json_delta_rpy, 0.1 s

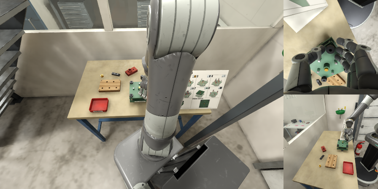R 352 -204 126, 0 0 -100, -32 95 0, 33, tips 0 -29 176, 30 25 178, 0 27 178, -30 25 178. Base. Head -36 55. Camera -2 114 794, 46 -34 -82, -59 -81 0

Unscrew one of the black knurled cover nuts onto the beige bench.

{"arm": {"rotation": {"roll": 0.0, "pitch": 0.0, "yaw": -10.6}, "grip": 0.21}}
